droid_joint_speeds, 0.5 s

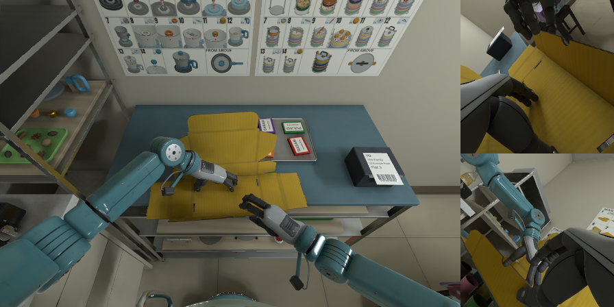R joints 3 40 -53 102 23 21 -2, 351 -50 71, 53 61 -59, 34 49 80, 38, tips 17 18 125, 21 72 125, 4 71 125. L joints 34 16 -44 78 60 -66 -58, 451 48 16, 8 -1 -100, -5 100 -1, 91, tips 15 6 124, 21 -99 125, 3 -102 125. Torso joints 392. Base. Head 0 52. Camera 115 0 621, 62 0 -79, 0 -100 0

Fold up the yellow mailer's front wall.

[0.30, -0.09, -0.13, -0.29, -0.02, 0.09, 0.18, 0.72, -0.003, 0.008, 0.000, 0.000, 0.000, 0.000, 0.000, 0.000, 0.000, 0.00, 0.00, 0.00, 0.00, 0.00, 0.00, 0.00, 0.20, 0.002, 0.001, -0.003, 0.000, 0.000, 0.000, 0.003, 0.005, 0.000, 0.000, 0.000, 0.000, 0.000, 0.00, 0.00]
